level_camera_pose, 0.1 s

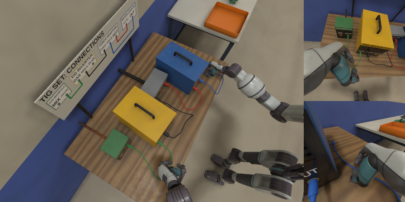R 459 1206 783, -50 86 -6, -13 -1 99, 8, tips 24 38 133, 27 78 135, 9 54 93. L 130 937 40, 54 75 39, 84 -48 -26, 11, tips 24 -36 133, 26 -81 135, 9 -54 93. Base. Camera 1211, 0 92 40, 100 0 0
R615801446450586494487499599008t500500500i500500500m500500500 L532734260554575539584452474011t500500500i500500500m500500500 B500500500

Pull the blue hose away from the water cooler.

R615803446450586494487499599008i500499500m500499500 L532734260554575539584452474012i499499500m500500499
